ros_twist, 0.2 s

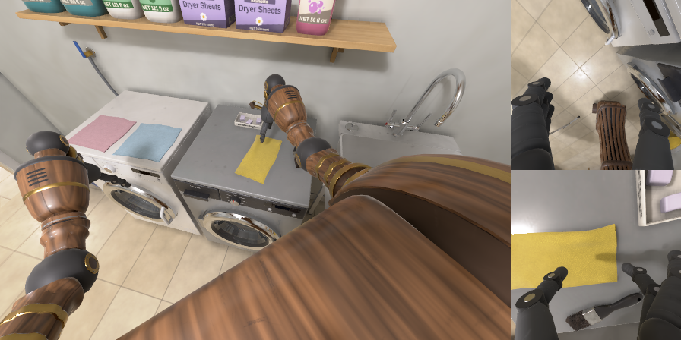R 696 -444 76, 8 6 -100, 61 -79 0, 83, tips 0 -54 146, 23 100 131, 0 48 148, -23 102 130. L 699 236 90, 0 0 -100, 0 -100 0, 126, tips 0 76 145, 23 -74 147, 0 -74 147, -23 -74 147. Camera 116 -39 675, 54 -32 -78, -51 -86 0

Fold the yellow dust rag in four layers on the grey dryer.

right_twist: {linear: {x: 0.005, y: -0.013, z: -0.010}, angular: {x: 0.04, y: -0.07, z: 0.02}}
right_gripper: {position: 0.084}
right_thumb: {thumb_x: 0.000, thumb_y: 0.013, thumb_z: -0.001}
right_index: {index_x: 0.000, index_y: 0.000, index_z: 0.000}
right_middle: {middle_x: 0.000, middle_y: -0.013, middle_z: -0.002}
right_ring: {ring_x: 0.000, ring_y: 0.000, ring_z: 0.000}
left_twist: {linear: {x: 0.000, y: 0.000, z: 0.000}, angular: {x: 0.00, y: 0.00, z: 0.00}}
left_gripper: {position: 0.126}
left_thumb: {thumb_x: 0.000, thumb_y: 0.000, thumb_z: 0.000}
left_index: {index_x: 0.000, index_y: 0.000, index_z: 0.000}
left_middle: {middle_x: 0.000, middle_y: 0.000, middle_z: 0.000}
left_ring: {ring_x: 0.000, ring_y: 0.000, ring_z: 0.000}
